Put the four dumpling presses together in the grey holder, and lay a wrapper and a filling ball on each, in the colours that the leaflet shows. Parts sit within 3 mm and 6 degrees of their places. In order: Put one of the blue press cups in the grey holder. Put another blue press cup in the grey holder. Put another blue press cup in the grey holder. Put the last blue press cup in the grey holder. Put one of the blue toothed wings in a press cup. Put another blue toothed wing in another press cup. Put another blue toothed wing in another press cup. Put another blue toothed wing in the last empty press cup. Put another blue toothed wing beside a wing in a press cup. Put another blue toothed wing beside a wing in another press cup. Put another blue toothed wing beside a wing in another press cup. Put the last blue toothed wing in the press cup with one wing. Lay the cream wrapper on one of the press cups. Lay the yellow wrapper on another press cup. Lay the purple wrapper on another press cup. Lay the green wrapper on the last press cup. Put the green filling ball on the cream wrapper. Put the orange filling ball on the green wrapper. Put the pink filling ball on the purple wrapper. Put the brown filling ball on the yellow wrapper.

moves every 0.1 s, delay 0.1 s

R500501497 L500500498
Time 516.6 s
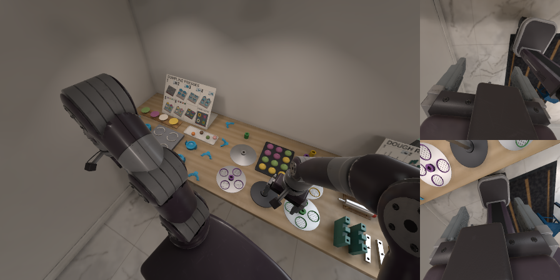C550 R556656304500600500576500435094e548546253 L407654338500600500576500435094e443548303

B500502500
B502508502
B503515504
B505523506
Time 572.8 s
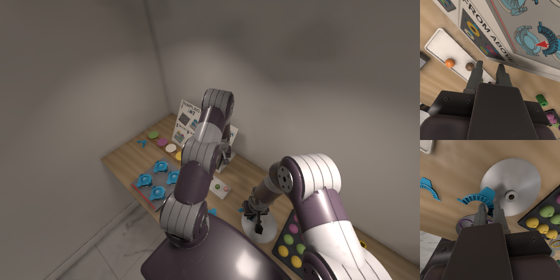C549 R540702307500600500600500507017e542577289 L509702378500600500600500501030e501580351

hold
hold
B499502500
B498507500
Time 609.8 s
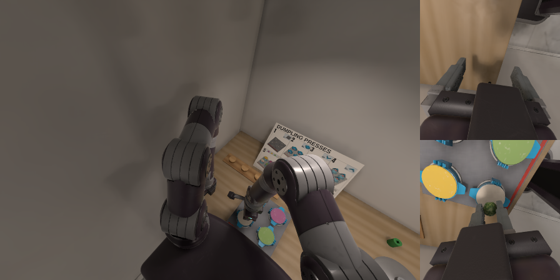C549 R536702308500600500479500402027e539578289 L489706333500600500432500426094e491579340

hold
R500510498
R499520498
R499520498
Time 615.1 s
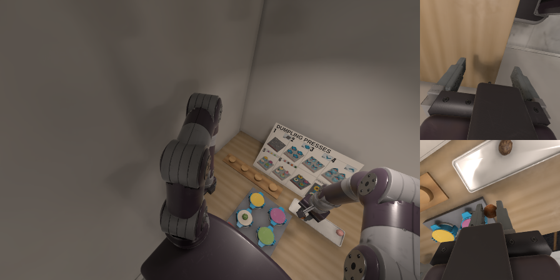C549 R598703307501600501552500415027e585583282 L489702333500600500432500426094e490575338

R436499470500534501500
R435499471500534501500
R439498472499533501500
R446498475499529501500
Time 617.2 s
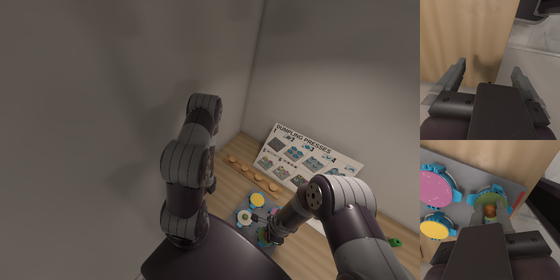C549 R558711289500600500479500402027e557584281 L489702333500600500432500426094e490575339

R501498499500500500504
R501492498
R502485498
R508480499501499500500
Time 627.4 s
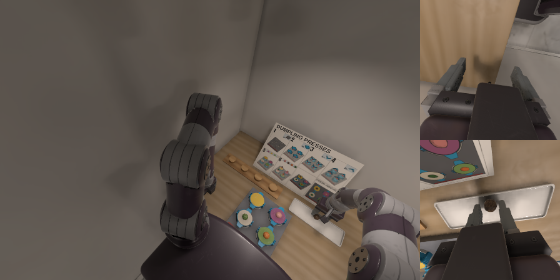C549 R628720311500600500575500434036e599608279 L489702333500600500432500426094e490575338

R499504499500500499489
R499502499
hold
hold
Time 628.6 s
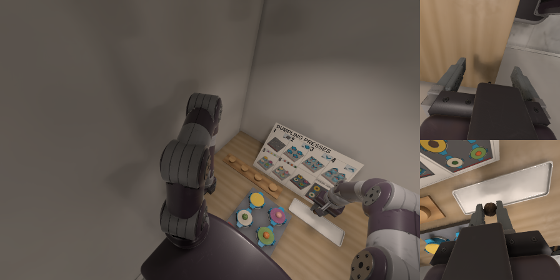C549 R617705314501600501564500423027e593594279 L489702333500600500432500426094e490575339

R433493515499527501500
R432499515499528501500
R432499515500529501500
R431499515501529501500
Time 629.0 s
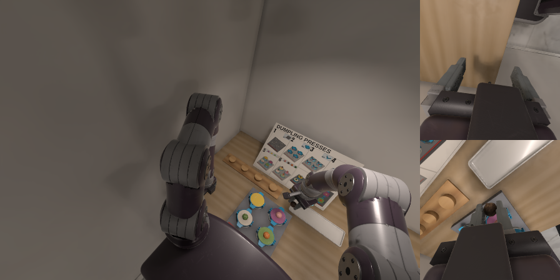C549 R590702320501600500530499405027e577586285 L489702333500600500432500426094e490575338

R432499515501528501500
R436499513500526502500
R444499512500523502500
R461499509501517501500
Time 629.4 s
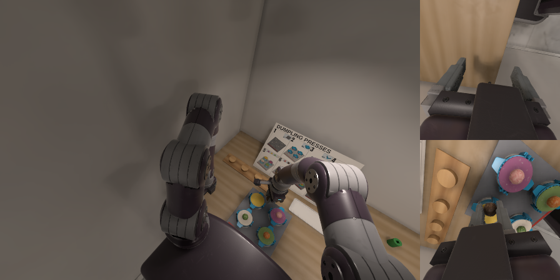C549 R563702326501600500491500400027e560585289 L489702333500600500432500426094e491575338

R478500505501510501500
R490500502
R497500500500501501500
hold
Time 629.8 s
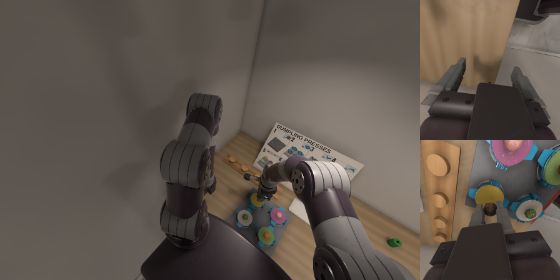C549 R555702329500600500479500402027e553586290 L489702333500600500432500426094e491575338

hold
R500510499
R500520499
R501520499
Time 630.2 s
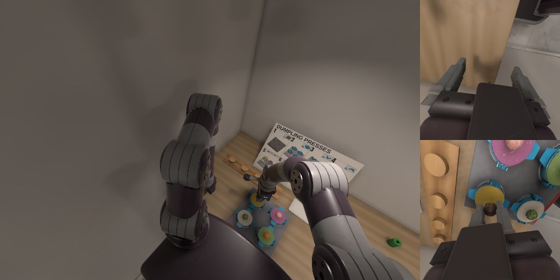C549 R555705329500600500479500402027e553587291 L489702333500600500432500426094e491575339

R501513500
R501507499
R500503499501500500505
R500501498
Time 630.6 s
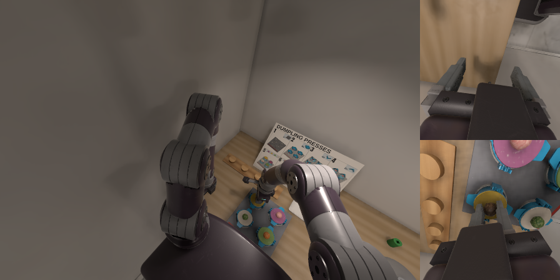C549 R555710329500600500479500402028e553593293 L489702333500600500432500426094e490575338

R500499499500500500504
R500492499
R500483499
R500469499
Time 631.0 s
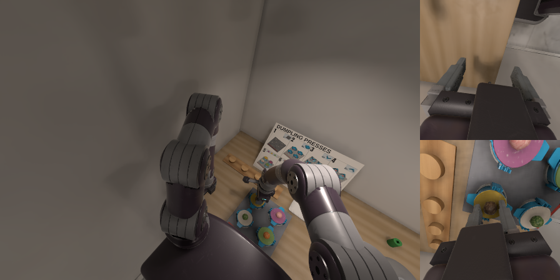C549 R555708329500600500479500402036e553592293 L489702333500600500432500426094e490575338

R500457499500500500540
R501448497500500500540
R503443495500500500528
R504441494
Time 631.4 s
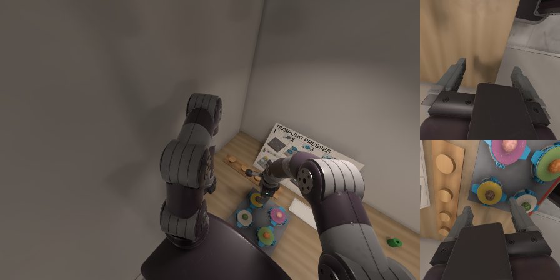C549 R555690329500600501479501402076e553579287 L489702333500600500432500426094e491575338

R504443494
R503450495
R502459496
R501473496
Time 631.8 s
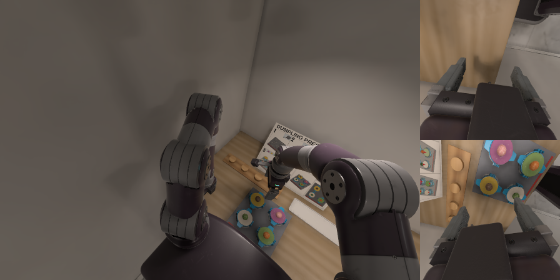C549 R557668327500600501479501402094e553564277 L489702333500600500432500426094e491575339

R501484497
R500494497
hold
R500499498
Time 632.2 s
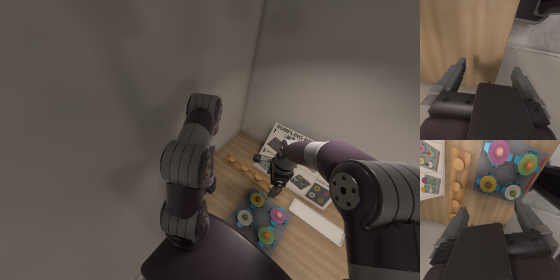C549 R557663327500600500479500402094e553560274 L489702333500600500432500426094e491575339

hold
hold
hold
hold
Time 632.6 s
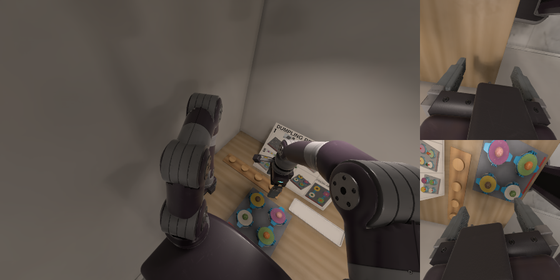C549 R557663326500600500479500402094e553560274 L489702333500600500432500426094e491575338

hold
hold
hold
hold
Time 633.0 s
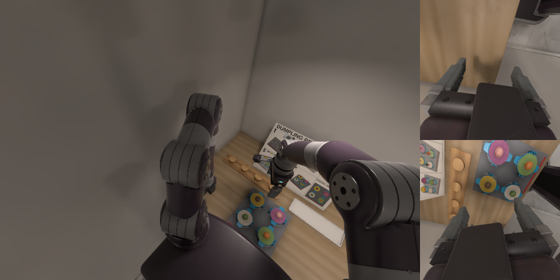C549 R557663326500600500479500402094e553560274 L489702333500600500432500426094e491575338

done
